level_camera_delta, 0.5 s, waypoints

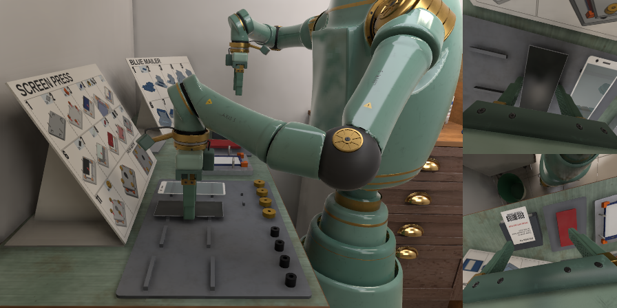R 29 151 1179, 0 100 0, 5 0 -100, 110. L -67 311 620, 0 100 0, -6 0 100, 66. Base. Camera 334, 2 31 95, 100 -5 0

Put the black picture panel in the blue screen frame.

R500500500 L505456526500500500499 B500500500
